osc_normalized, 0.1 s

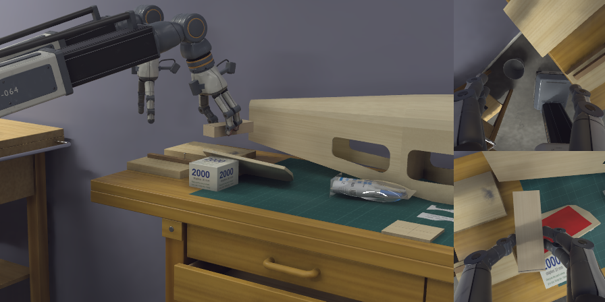R 681 94 117, 36 12 -92, 46 -88 7, 35, tips 0 -26 145, 12 26 146, -12 26 146. L 531 346 109, 0 0 -100, 0 -100 0, 126, tips 0 75 145, 12 -74 147, -12 -74 147. Camera 342 -1591 428, 20 96 -21, 98 -20 2

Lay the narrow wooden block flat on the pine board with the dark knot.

[-0.017, 0.139, -0.027, 0.000, 0.006, 0.082, 0.69, 0.000, 0.000, 0.000, 0.000, 0.000, 0.000, 0.000, 0.000, 0.000, 0.000, 0.000, 0.000, 0.000, 0.000, 0.000, -1.00, 0.000, 0.000, 0.000, 0.000, 0.000, 0.000, 0.000, 0.000, 0.000]
